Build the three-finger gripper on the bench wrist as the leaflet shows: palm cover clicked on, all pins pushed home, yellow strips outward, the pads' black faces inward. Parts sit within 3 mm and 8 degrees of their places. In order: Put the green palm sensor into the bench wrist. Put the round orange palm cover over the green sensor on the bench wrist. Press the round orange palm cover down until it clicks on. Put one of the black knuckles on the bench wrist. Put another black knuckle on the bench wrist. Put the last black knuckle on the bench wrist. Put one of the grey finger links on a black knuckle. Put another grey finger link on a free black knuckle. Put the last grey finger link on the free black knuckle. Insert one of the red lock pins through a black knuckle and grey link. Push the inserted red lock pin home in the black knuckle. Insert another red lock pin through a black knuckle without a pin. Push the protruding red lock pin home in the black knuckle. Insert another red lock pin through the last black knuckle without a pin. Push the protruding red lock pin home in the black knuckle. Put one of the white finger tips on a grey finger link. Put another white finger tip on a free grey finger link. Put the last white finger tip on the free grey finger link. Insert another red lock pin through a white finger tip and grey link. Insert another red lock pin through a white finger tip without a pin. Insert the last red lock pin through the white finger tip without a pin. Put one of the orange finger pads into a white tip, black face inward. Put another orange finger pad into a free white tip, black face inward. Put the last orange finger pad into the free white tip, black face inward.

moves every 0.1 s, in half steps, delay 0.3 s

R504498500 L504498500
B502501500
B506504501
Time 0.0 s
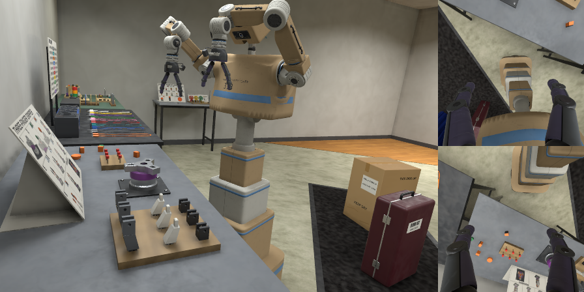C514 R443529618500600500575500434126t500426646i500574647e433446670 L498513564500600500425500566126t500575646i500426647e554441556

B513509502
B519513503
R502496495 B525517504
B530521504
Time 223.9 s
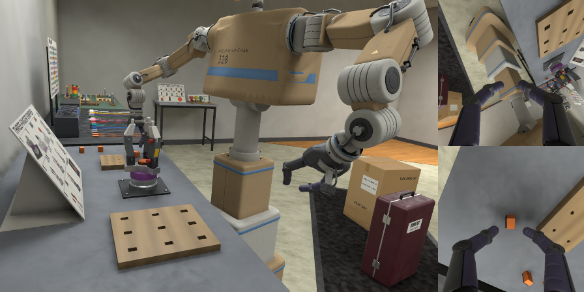C514 R409593586501600500447500415043t500470646i500529647e436499626 L549559407472572563406466497025t500521646i500480647e589472403

hold
hold
R502498499
hold
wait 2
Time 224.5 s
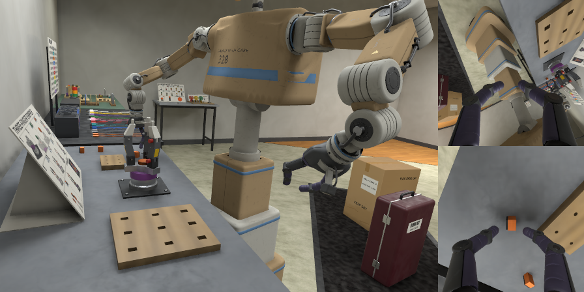C514 R409594587501600500447501415043t500470646i500529647e436500626 L549559407472572563406466497025t500521646i500480647e589472403

R504514500501498502500
R506528500501496502500
R506530500
R503526501
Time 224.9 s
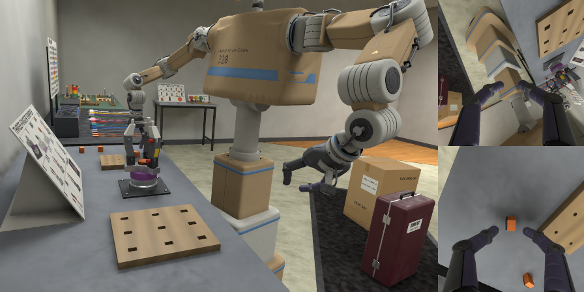C514 R409594586501600500447500415043t500470646i500529647e436500626 L549559407472572563406466497025t500521646i500480647e589472403

R503514501
hold
R503498501
hold
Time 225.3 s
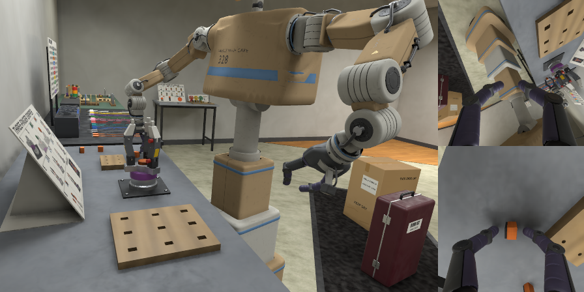C514 R410601586501600501448501414043t500470646i500529647e437504624 L549559407472572563406466497025t500521646i500480647e589472403

Rt500506500i500493500
Rt500512500i500487500
R501496502t500512500i500487500
Rt500509500
Rt500508497i500488495
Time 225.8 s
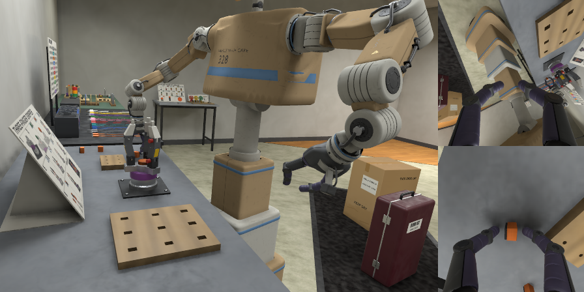C514 R410601586500600501448501414036t500473646i500526647e437504624 L550559407472572563406466497025t500521646i500480647e589472403

Rt500516493i500475488
R501496502t500522489i500467482
R501486502t500523489i500467482
R504470499499500498500t500524488i500466481
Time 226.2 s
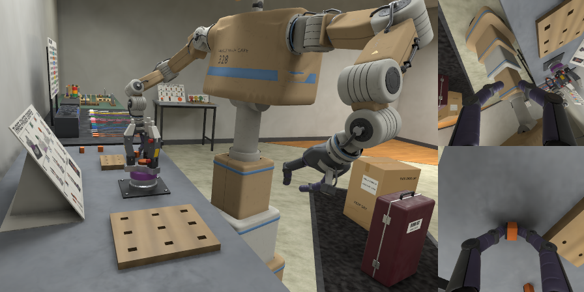C514 R410601586500600500448501414017t500483646i500516646e437504624 L550559407472572563406466497025t500521646i500480647e589472403

R507454480494498485500
R513440456487494473500e465482471
R523432433483486468500e455474462
R532426417479480468500e453470456
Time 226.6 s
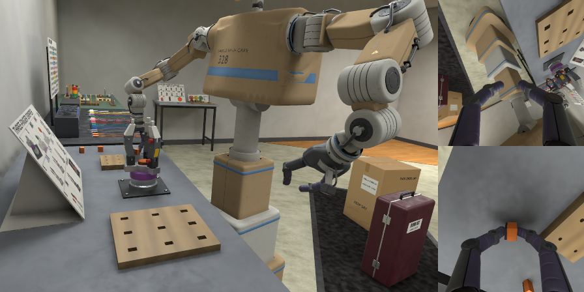C514 R410596585502600500449501414014t500484645i500515646e437502625 L550559407472572563406466497025t500521646i500480647e589472403

R534424411476472473500e458468459
R533420410476464482500e462466459
R532420412478456494500e465464460
R533418410480450504500e465462454
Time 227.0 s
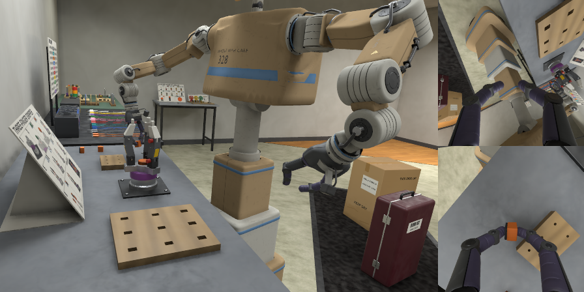C514 R416582569524596488459499409014t500484645i500515646e429497618 L549559407472572563406466497025t500521646i500480647e589472403

R534414407483444511500e462456442
R535412409487442516500e461448427
R536412411490442519500e462444410
R534416411494442522500e468430398
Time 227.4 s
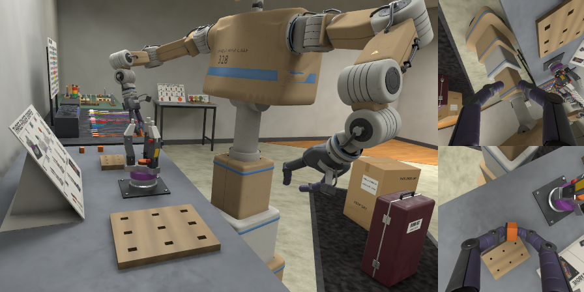C514 R422565550531594483492485401014t500484645i500515646e421489610 L550559407472572563406466497025t500521646i500480647e589472403

R534418413498444522500e477414382
R539420414500448522500e493406378
R543428408502452521500e512400368
R545438402502456521500e536396363
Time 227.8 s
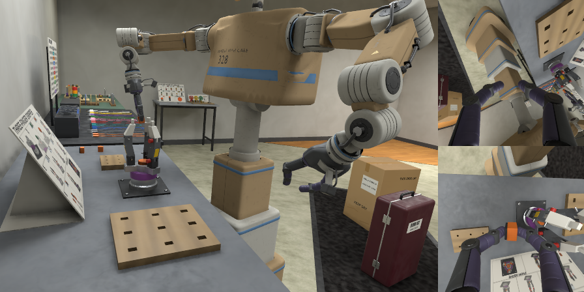C514 R429547530522597489538482409014t500484645i500515646e413476592 L550559407472572563406466497025t500521646i500480647e589472403

R552456398503460518500e558400363
R556480403504468516500e575422374
R551502417501474513500e573456391
R542518438499482509500e556496418
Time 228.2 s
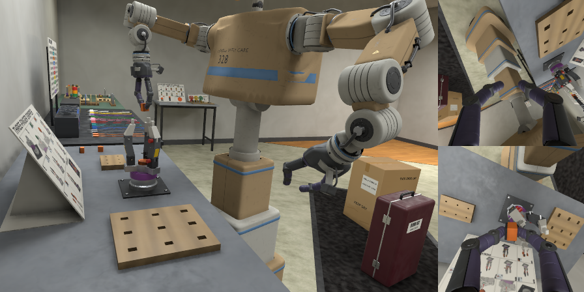C514 R438533509508600497569492428014t500484645i500515646e415454564 L550559406472572563406466497025t500521646i500480647e590472403

R527522464500488504500
R513518484499494503500
R505510496
R503502501498498501500
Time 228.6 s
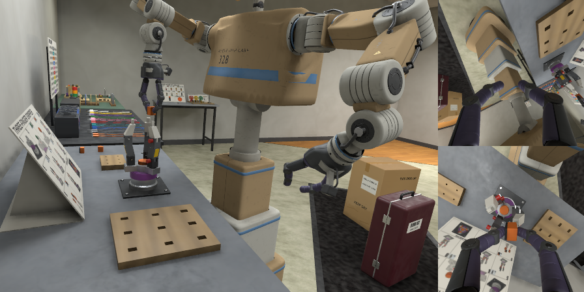C514 R448534492500600500581500442014t500484645i500515646e429443541 L550560406472572563406466497025t500521646i500480647e590472403

hold
hold
hold
hold
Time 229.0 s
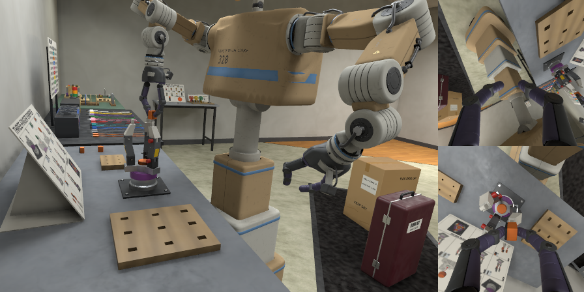C514 R448537490499600500583501444014t500484645i500515646e431445537 L550559406472572563406466497025t500521646i500480647e590472403

R501496508
hold
hold
hold
hold
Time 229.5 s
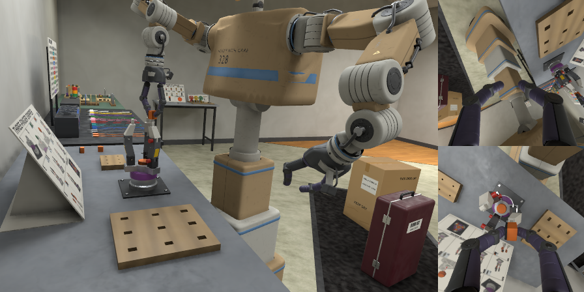C514 R448536490499600500583501444014t500484645i500515646e431445537 L550560406472572563406466497025t500521646i500480647e590472403

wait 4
R500502504501502497500
R497506503502504495500
R497508503
R500508504
R502508506
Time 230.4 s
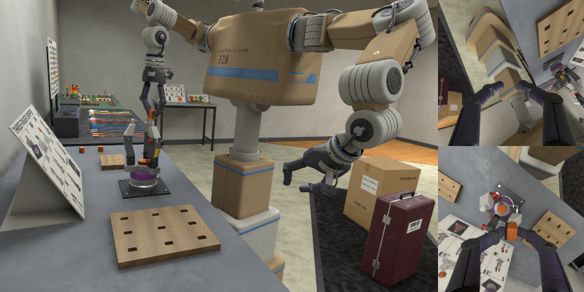C514 R448537491499600500582501443014t500484645i500515646e431446537 L550559406472572563406466497025t500521646i500480647e590472403

R502508506
hold
hold
hold
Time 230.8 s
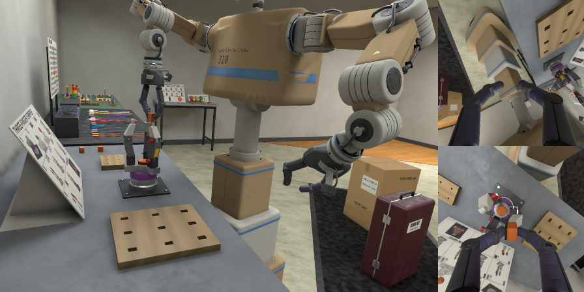C514 R448539491501600501582500442014t500484645i500515646e430447537 L550560406472572563406466497025t500521646i500480647e590472403

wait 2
R500506504
R500514504500498500500
R501514504
R501508504
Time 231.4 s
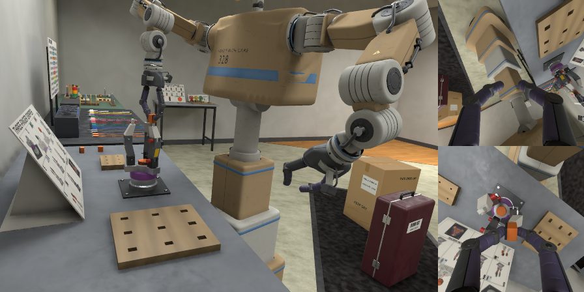C514 R448540491501600501582500442014t500484645i500515646e430448537 L550559406472572563406466497025t500521646i500480647e590472403

hold
hold
hold
Rt500512495i500482493
